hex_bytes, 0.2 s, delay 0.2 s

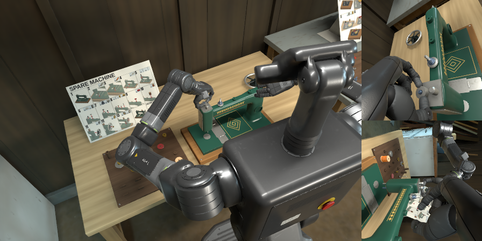R 260 755 793, -54 68 50, -78 -18 -60, 10, tips 15 29 124, 15 64 125, 6 43 75, -10 40 66, -22 39 59. L 34 799 791, 1 100 0, -70 1 -71, 8, tips 18 -30 107, 18 -62 108, 6 -45 63, -10 -42 57, -22 -42 51. Base. Camera 1036, -6 75 66, 100 8 0

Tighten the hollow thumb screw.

8017FC7FF800800800E55800800800800800800800800800800800800800800800800800800800800800DB280D8017FF7F38087FF80080080080180181380B80380C800800800
